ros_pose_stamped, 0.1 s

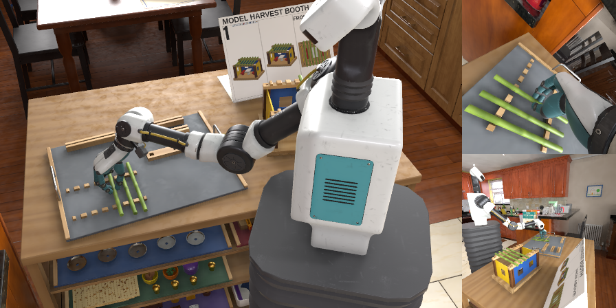R 616 -227 33, -1 0 -100, 81 58 0, 6, tips 15 36 125, 24 57 125, 6 57 125, -10 42 57, -22 41 51. Base. Camera 4 770 1076, 19 -75 -64, -97 -24 -2
pose: {position: {x: 0.6158, y: -0.2274, z: 0.0335}, orientation: {x: -0.458, y: -0.889, z: 0.000, w: 0.003}}
gripper: {position: 0.0064}
thumb: {thumb_x: 0.0154, thumb_y: 0.0357, thumb_z: 0.1246}
index: {index_x: 0.0236, index_y: 0.0572, index_z: 0.1254}
middle: {middle_x: 0.0063, middle_y: 0.0570, middle_z: 0.1254}
ring: {ring_x: -0.0101, ring_y: 0.0415, ring_z: 0.0568}
little: {little_x: -0.0215, little_y: 0.0412, little_z: 0.0515}
base: {forward: 0.0000, left: 0.0000, turn_left: 0.000}

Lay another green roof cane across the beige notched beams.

pose: {position: {x: 0.6221, y: -0.2233, z: 0.0325}, orientation: {x: -0.458, y: -0.889, z: 0.000, w: 0.003}}
gripper: {position: 0.0000}
thumb: {thumb_x: 0.0164, thumb_y: 0.0472, thumb_z: 0.1208}
index: {index_x: 0.0228, index_y: 0.0525, index_z: 0.1241}
middle: {middle_x: 0.0056, middle_y: 0.0519, middle_z: 0.1235}
ring: {ring_x: -0.0104, ring_y: 0.0415, ring_z: 0.0568}
little: {little_x: -0.0210, little_y: 0.0410, little_z: 0.0515}
